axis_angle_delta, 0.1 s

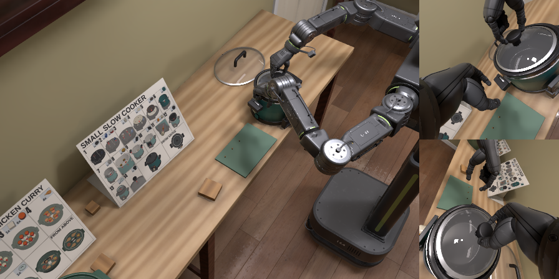R 529 186 209, 1 -1 -100, 49 87 0, 20, tips 14 16 105, 12 61 105, 5 37 58, -8 33 53, -18 33 48. L 503 331 200, 0 -1 -100, -91 42 0, 22, tips 13 -15 105, 13 -63 105, 5 -36 62, -8 -34 55, -18 -33 50. Base. Camera 31 1332 1399, 36 -49 -80, -81 -59 0

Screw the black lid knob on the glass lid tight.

right position: -0.1 0.1 0.0; rotation: -0.85 0.36 -0.38 0.1; gripper: 2.5; thumb: 0.1 -0.4 0.0; index: -0.1 0.5 0.0; middle: 0.0 0.0 -0.1; ring: 0.0 0.0 0.0; little: 0.0 0.0 0.0
left position: 0.0 0.0 0.0; thumb: -0.1 0.0 0.0; index: 0.0 0.0 0.0; middle: 0.0 0.0 0.0; little: 0.0 0.0 0.0
base: 0.0 0.0 0.0
